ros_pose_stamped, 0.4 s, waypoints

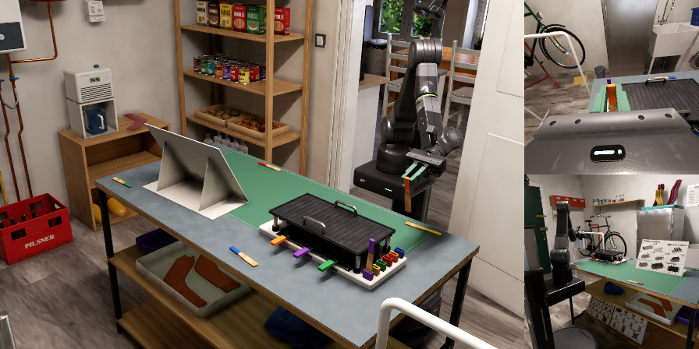R 635 380 278, 96 -1 -29, -1 -100 0, 15. Base. Camera 1877 1018 875, -65 -65 -40, -71 70 1
pose: {position: {x: 0.6349, y: 0.3800, z: 0.2783}, orientation: {x: 0.804, y: -0.004, z: 0.595, w: 0.004}}
gripper: {position: 0.0149}
base: {forward: 0.0000, left: 0.0000, turn_left: 0.000}

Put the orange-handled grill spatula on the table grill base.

pose: {position: {x: 0.6820, y: 0.3948, z: 0.2000}, orientation: {x: 0.727, y: -0.003, z: 0.687, w: 0.002}}
gripper: {position: 0.0000}
base: {forward: 0.0000, left: -0.0001, turn_left: 0.000}
